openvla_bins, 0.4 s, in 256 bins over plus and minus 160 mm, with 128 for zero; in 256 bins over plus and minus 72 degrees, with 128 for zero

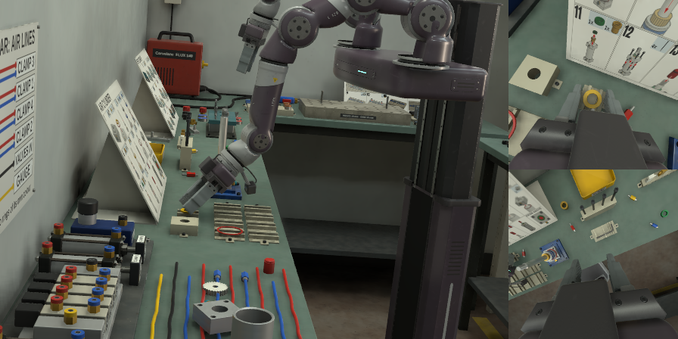R -28 -289 2260, -34 90 26, 19 -21 96, 50. L -155 81 1869, -72 69 -2, -25 -24 94, 45. Base. Camera 543, 9 -97 -22

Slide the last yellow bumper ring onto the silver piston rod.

128 128 128 128 128 128 135 128 132 129 128 128 128 121 128 128 128
